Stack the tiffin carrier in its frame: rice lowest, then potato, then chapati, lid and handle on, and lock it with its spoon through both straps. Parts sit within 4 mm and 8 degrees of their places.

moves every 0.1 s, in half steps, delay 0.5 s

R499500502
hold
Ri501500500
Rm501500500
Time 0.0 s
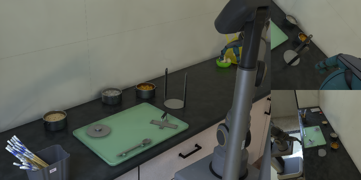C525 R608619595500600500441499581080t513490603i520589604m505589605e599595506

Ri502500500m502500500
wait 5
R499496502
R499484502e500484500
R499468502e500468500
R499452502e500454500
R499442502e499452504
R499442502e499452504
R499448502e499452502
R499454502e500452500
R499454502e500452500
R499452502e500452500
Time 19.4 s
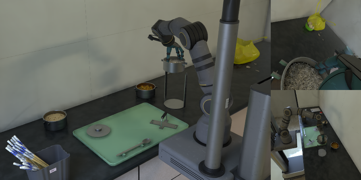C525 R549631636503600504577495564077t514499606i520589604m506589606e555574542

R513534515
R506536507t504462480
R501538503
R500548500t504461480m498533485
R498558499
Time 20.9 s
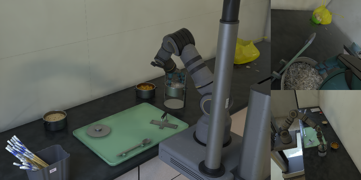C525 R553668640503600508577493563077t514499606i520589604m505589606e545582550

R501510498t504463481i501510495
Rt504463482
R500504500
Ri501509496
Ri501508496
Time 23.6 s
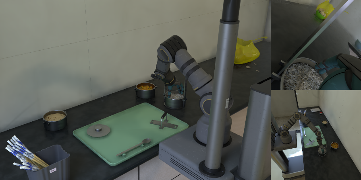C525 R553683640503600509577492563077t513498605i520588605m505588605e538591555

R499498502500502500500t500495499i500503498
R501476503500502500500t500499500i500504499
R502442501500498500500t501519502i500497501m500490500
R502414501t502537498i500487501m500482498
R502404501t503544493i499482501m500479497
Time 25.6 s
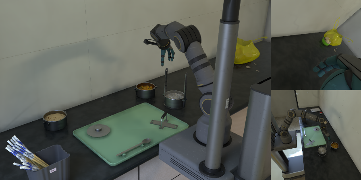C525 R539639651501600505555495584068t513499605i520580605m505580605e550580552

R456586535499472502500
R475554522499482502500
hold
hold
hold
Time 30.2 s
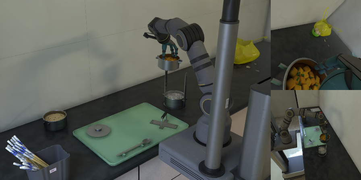C525 R545630640503600503574496567077t512497605i520587605m506588606e552576547

Rt502465481i502516491
Ri503517491
R501500498499502497500t502464480m497526490
R503504499496504494500t502464481i503518491
R504514502496504494500i503518490e496508514
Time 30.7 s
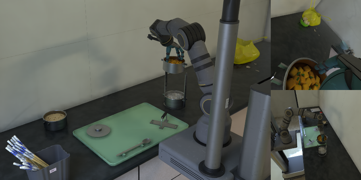C525 R549631636504600503582495556077t513497605i519587605m506588606e553575545

R508522508498504495500t503465481i503518490
R515528515499502497500i503518490m497526490
R518530523
R519530522t502464481
R514532517i504518490m497526489
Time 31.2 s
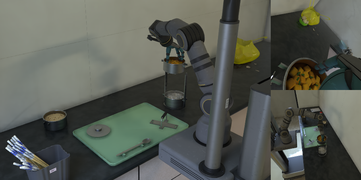C525 R549632636507600501583494555077t513497605i519587605m506588605e552576545

R508532508
R502534501
R498538499i504518490m496526489
R499544497
R500560500m496527489
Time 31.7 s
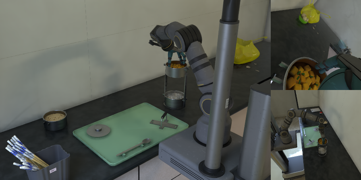C525 R553640640508600500584493554077t514498606i520588605m506589605e551578550

R502572501
R500576500
R501574498m495527489
R501560498i504518489
R501546498
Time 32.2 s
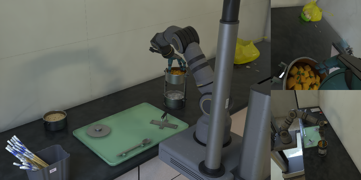C525 R553650640508600501584493554077t514499606i520588605m506589605e549580551

R501530498t502463481
R500520500
R500510500
R502504501
Rm494527489
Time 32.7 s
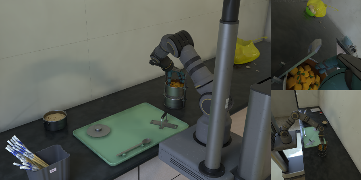C525 R553667640508600500584493554077t514499606i520589604m506589605e545586555

Rt502463482
hold
Rt500481494i502508497m497512497
R502504501500502500500t499494498i501498501m499499500
Rt499498499i500496501m499496500
Rt499499499i500496501m500496500
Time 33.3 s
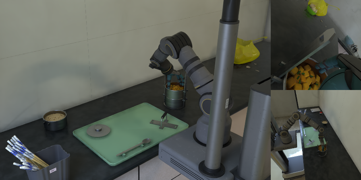C525 R553670640508600501584493554077t514499606i520589604m506590605e543587556

Ri500496500m500495500
Ri500499499m500495500
R500494500i500501499m500495500
R499470502i500503498
R499442502501498498500i500503498
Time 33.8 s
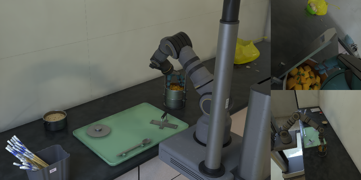C525 R553670640508600500584493553075t513498605i520585606m505587605e543587557

R499418502i501504498
R502406501t500514501i500501500m500493500
R501402503t499500500i501506498m500499500
R496402500499498502500t500498500i500503498m500501500
R475410498499486502500i500503498
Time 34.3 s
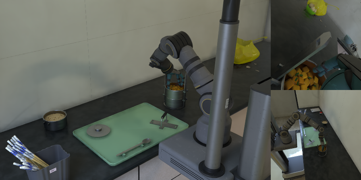C525 R553667640508600501584493554068t513499605i519579607m505581605e544587556

R448424490497470501500m500502500
R412456485497450501500i500503498
R387486483499436502500i501503498
R372512483499428502500t500503501i500505499m500498500
R367528485499426502500t501517500i500499500m500491499
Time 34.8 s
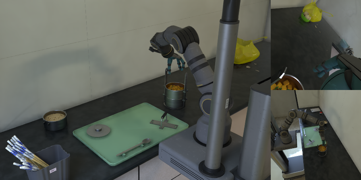C525 R552645641508600501583493555066t512500605i520580607m505579605e549580551

R366544486498424504500t501530498i499491501m500485498
R364556486498424504500t501530496i499487501m500486498
R366564487497424503500t499485499i501505498m500509501
R367570485497426503500t499475501i501509498m500513502
R369570485496426505500t499482500i501500498m500505501
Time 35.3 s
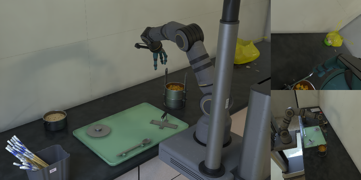C525 R529639637506600503550494586066t513501605i520581607m505579605e551576544

R370570486496424505500t500491499i500499499m500502500
R370568486497424503500t500494499i500502499m500503499
R371566484497424503500
R371564484497426503500m500503500
R377562487497430503500t500499500
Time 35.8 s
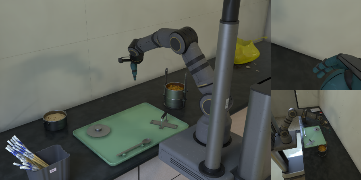C525 R497653633503600503491497600060t513505606i520579606m505577606e546579547

R396554493497442503500
R423542496498456504500
R459526499498474504500
hold
hold
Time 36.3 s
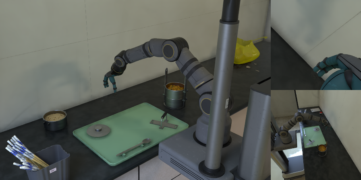C525 R466668628501600501435500576069t512499605i520580605m505580605e541592560

hold
hold
B500501500
B500507500
B500518500
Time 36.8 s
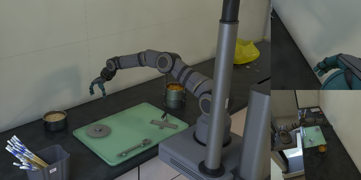C525 R452676627500600500418500557069t512499605i520580605m505580605e536610568

B500531500
B500543501
B500552501
B500559500
B500563500
B500564500
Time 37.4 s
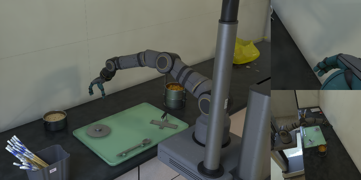C525 R450676626500600500418500557069t512499605i520580605m505580605e534610566

B500561501
B500556501
B500549500
B500539500
B500526500
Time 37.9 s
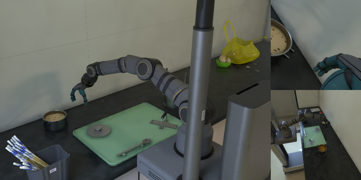C525 R428676607500600500418500557069t512499605i520580605m505580605e512610548

B500513500
hold
hold
hold
hold
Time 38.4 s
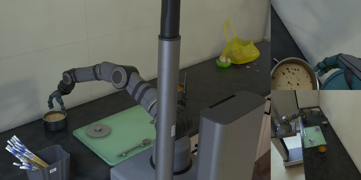C525 R406676588500600500418500557069t512499605i520580605m505580605e491610530

R501522503
R500542504
R500550504
R499538502
R502522501
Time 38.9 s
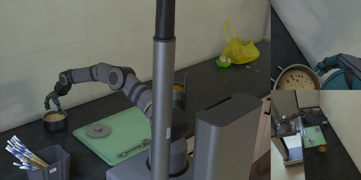C525 R404676586500600500418500557069t512499605i520580605m505580605e488610528

hold
hold
hold
R501500503500502500500t500497500i500503500m500503500
Rt500492499i500508500m500509500
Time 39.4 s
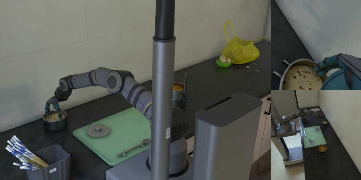C525 R404683587500600500418500557069t512499605i520580605m505580605e487614529

R499500502t500492498i500508499m500512499
Rt500492498m499513499
Rt501491497i500503499m499512498
R502500501t501489497m499512498
Rt501487496i500503499m499512497
R501498503t501485495m499513497
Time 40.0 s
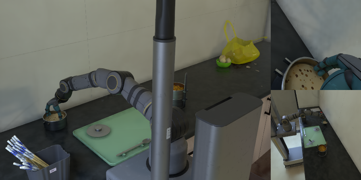C525 R404684587499600500418499557074t512496605i520584605m506582606e487615528

R501492503t501483495i501503499
R502482501t502482494m499514497
R505458502500502500500t501482494m499514496
R515438505500508500500t502482493i501504498m499515496
R540428513500524500500t500482493i501505498
R570434520500540500500t499482492m499516495
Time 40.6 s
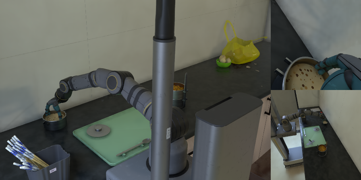C525 R404684587499600501418499558076t512498605i520588604m506586606e487615528

R590440525502552501500t502480492i501504498m499517495
R598444526502556501500t499480492
R596446525502558501500t504479491i500502499m498518494
R595446527500558500500t499479491i500501500
R596444525500556500500t502478490i500500501m498520494
